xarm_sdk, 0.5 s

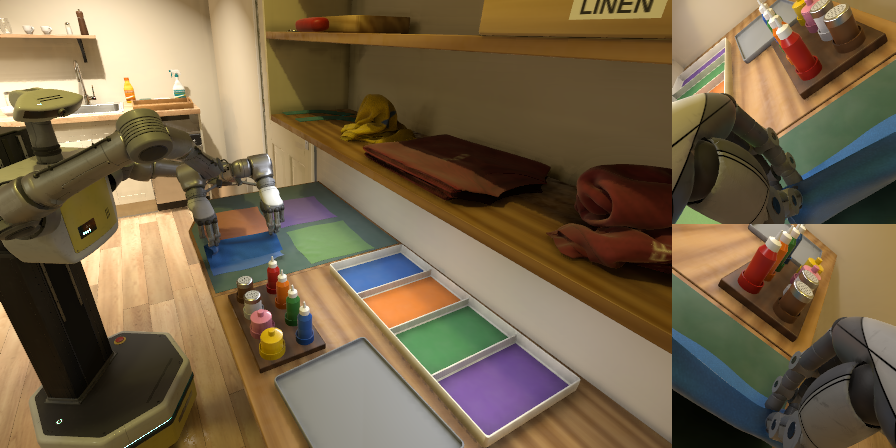R 477 34 83, 4 -7 -100, 52 -85 8, 0, tips 18 47 132, 25 61 134, 6 58 134, -11 47 60. L 655 128 84, 4 -6 -100, -52 85 -7, 0, tips 18 -47 132, 25 -61 135, 6 -56 134, -11 -47 60. Base. Camera 902 -1002 699, -2 89 -46, 100 3 2
right.set_servo_cartesian([477.5, 33.7, 83.2, 175.5, 0.1, 31.5])
right.set_gripper_position(0)
right.move_thumb(18.1, 46.7, 131.9)
right.move_index(24.9, 61.1, 134.4)
right.move_middle(6.4, 57.6, 133.5)
right.move_ring(-11.0, 46.8, 60.2)
left.set_servo_cartesian([655.0, 128.1, 83.5, -175.8, -0.1, -148.5])
left.set_gripper_position(0)
left.move_thumb(18.1, -46.6, 132.1)
left.move_index(24.8, -61.4, 134.7)
left.move_middle(6.3, -56.3, 134.0)
left.move_ring(-10.9, -47.1, 60.4)
base.move(0.0, 0.0, 0.0)

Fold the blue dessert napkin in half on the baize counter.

right.set_servo_cartesian([490.2, 11.6, 92.4, 175.2, 0.1, 31.5])
right.move_thumb(18.1, 56.0, 127.9)
right.move_index(24.0, 55.9, 132.6)
right.move_middle(6.2, 53.3, 131.5)
right.move_ring(-11.0, 46.4, 60.6)
left.set_servo_cartesian([667.6, 105.3, 92.7, -175.5, 0.1, -148.4])
left.move_thumb(18.1, -56.7, 128.0)
left.move_index(24.5, -55.6, 132.5)
left.move_middle(6.1, -51.5, 131.7)
left.move_ring(-10.8, -47.2, 60.4)
